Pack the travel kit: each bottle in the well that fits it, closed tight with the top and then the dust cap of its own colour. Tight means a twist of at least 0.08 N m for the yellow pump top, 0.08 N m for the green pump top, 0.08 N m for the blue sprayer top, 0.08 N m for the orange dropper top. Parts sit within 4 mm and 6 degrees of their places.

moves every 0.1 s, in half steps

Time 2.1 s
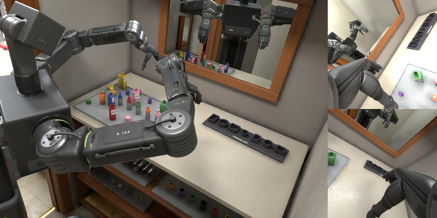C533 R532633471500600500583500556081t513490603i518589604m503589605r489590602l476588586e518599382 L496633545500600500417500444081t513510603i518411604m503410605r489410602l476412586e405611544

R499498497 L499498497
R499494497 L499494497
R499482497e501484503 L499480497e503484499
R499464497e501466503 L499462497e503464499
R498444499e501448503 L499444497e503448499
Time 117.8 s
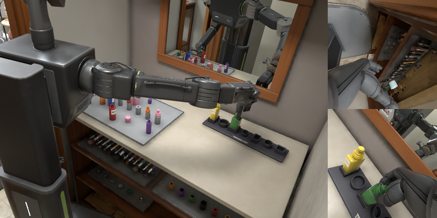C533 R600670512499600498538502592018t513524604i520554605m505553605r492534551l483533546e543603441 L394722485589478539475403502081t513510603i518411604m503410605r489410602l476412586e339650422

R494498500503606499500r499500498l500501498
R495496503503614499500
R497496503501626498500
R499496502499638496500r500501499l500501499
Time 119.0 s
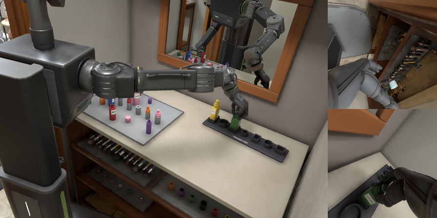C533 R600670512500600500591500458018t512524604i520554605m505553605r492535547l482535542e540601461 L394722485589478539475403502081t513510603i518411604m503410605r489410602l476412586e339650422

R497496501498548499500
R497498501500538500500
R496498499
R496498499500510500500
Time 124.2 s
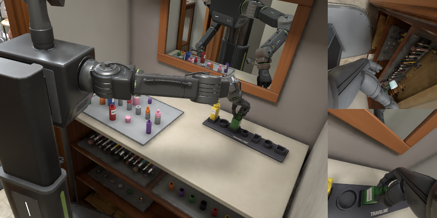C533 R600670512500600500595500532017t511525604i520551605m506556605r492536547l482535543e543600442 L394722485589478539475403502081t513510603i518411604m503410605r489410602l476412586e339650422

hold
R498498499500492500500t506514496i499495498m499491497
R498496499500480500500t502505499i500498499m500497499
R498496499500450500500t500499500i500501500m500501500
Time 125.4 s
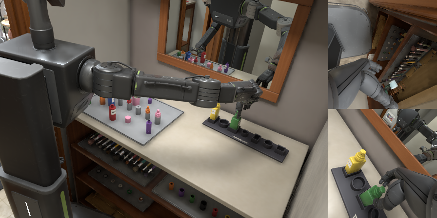C533 R600666512500600500520500598039t512514604i520564605m506566605r492534551l482533546e543603443 L394722485589478539475403503081t513510603i518411604m503410605r489410602l476412586e339650422

R492386499500490500500r500500502l500500503
R490364497500494500500
R489354496500492500500r500500502e499460483 Le500500500
R480354498500490500500r500500502
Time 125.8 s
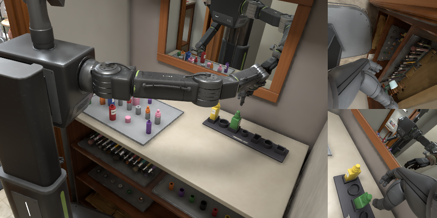C533 R599647512500600501515499599040t512513604i520565605m506566605r492534554l482533549e543598440 L394722485589478539475403502081t513510603i518411604m503410605r489410602l476412586e339650422

R464358501500488500500l501500501
R432386508500488500500
R400424517500488500500r500500501
R371464522498488499500
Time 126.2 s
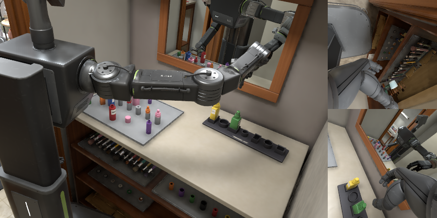C533 R590627513500600501508499600040t512513604i520565605m506566605r492534555l482533550e542595435 L394722485589478539475403502081t513510603i518411604m503410605r489410602l476412586e339650422

R356494526497488501500
R353508527499488502500
R354516529499488502500
R354516529501488503500
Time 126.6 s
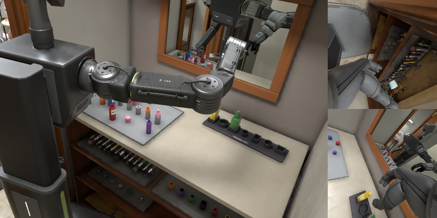C533 R568627517501600500502500600040t512513604i520565605m506566605r492534556l482533550e541597427 L394722485589478539475403502081t513510603i518411604m503410605r489410602l476412586e339650422

R351516528501488503500
R351514528501488503500
R350516530499488502500
R350518530499486502500
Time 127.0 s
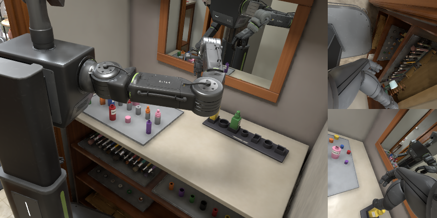C533 R545629522501600501496500600040t512513604i520565605m506566605r492534556l482533550e541597426 L394722485589478539475403502081t513510603i518411604m503410605r489410602l476412586e339650422

R348522529499486502500
R347522527499486502500e504488539
R347524525499488502500e505484550
R348522523501488503500e504480560
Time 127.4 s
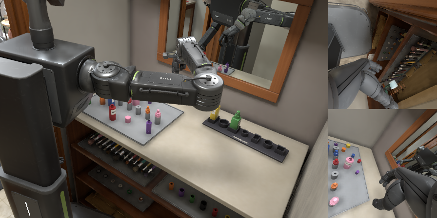C533 R521633527501600500489500599040t512513604i520565605m506566605r492534556l482533550e542596432 L394722485589478539475403502081t513510603i518411604m503410605r489410602l476412586e339649423

R349522521501488503500e502478572
R350520524499486502500
R351516526499486502500
R352516531499486502500
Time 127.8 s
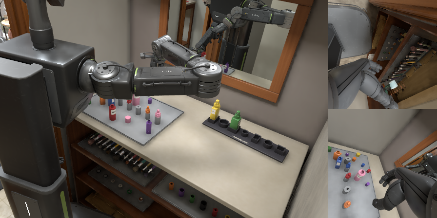C533 R497636531501600500482500598040t512513604i520565605m506566605r492534556l482533550e542592446 L394722485589478539475403502081t513510603i518411604m503410605r489410602l476412586e339650422

R351518534501488503500
R351518534501488503500e466476634
R351518528501488503500e453478636
R351518526500488500500e444482636
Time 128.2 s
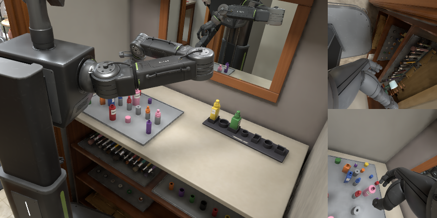C533 R476639536500600500476500597040t512513604i520565605m506566605r492534556l482533550e538588467 L394722485589478539475403502081t513510603i518411604m503410605r489410602l476412586e339650422

R351520526500488500500e432490636
R352520529500488500500e418496633
R352518529501488503500e406498625
R352518529501488503500
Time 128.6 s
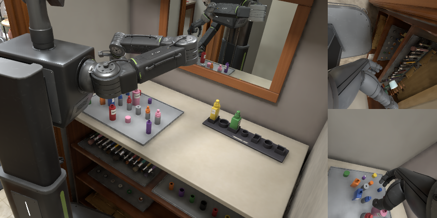C533 R450642542501600500469501595040t512513604i520565605m506566605r492534556l482533550e525587489 L394722485589478539475403503081t513510603i518411604m503410605r489410602l476412586e339650422

R351518526501488503500
R362534525502488501500
R378554522502488501500
R406586518502488501500e419556558
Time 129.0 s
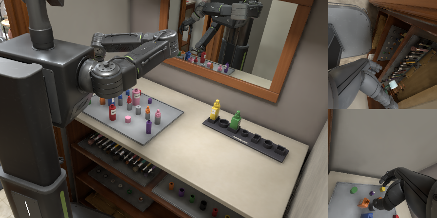C533 R429646546501600500463501593040t512513604i520565605m506566605r492534556l482533550e508590506 L394722485589478539475403503081t513510603i518411604m503410605r489410602l476412586e339650422

R436612511e441570540
R465600506502494501500
R485564501
hold
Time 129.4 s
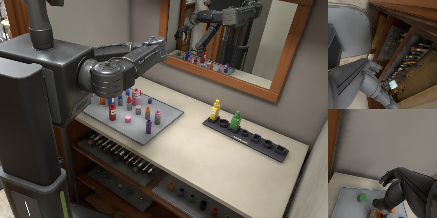C533 R418663548501600500459500591040t512513604i520565605m506566605r492534556l482533550e500599511 L394722485589478539475403503081t513510603i518411604m503410605r489410602l476412586e339650422

hold
R503502499
hold
R501514498
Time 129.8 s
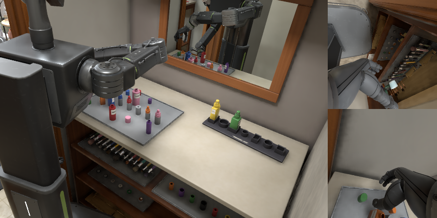C533 R418664548501600500458500591040t512513604i520565605m506566605r492534556l482533550e500600511 L394722485589478539475403503081t513510603i518411604m503410605r489410602l476412586e339650422

R495552496
R491590495
R494606494e481574500
R497594495e486560498
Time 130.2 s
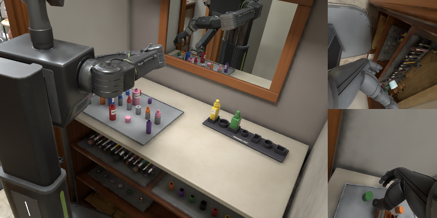C533 R417675548501600500458500591040t512513604i520565605m506566605r492534556l482533550e498608511 L394722485589478539475403503081t513510603i518411604m503410605r489410602l476412586e339650422

R499560496
R501530496
hold
hold
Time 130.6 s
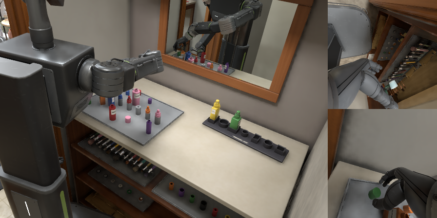C533 R417683547501600500458500591040t512513604i520565605m506566605r492534556l482533550e497613511 L394722485589478539475403503081t513510603i518411604m503410605r489410602l476412586e339649422

hold
hold
hold
hold
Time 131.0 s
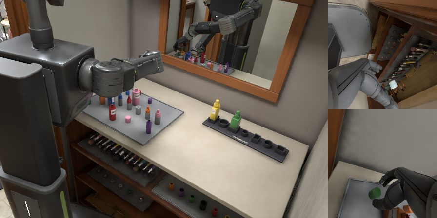C533 R417683547500600500458500591040t512513604i520565605m506566605r492534556l482533550e497613511 L394722485589478539475403503081t513510603i518411604m503410605r489410602l476412586e339650422

R503498497
hold
hold
R501500498
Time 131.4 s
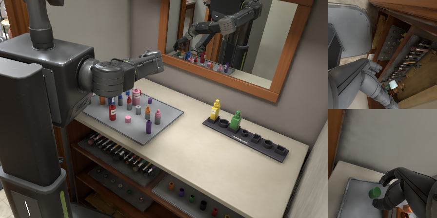C533 R417683547500600500458500591040t512513604i520565605m506566605r492534556l482533550e497613511 L394722485589478539475403503081t513510603i518411604m503410605r489410602l476412586e339649422

hold
hold
R498510499499500502500
R497520503
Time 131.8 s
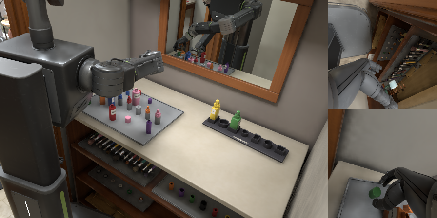C533 R417683547500600500458500591040t512513604i520565605m506566605r492534556l482533550e497613511 L394722485589478539475403503081t513510603i518411604m503410605r489410602l476412586e339649422

R497528503
R499528504
hold
R500510500
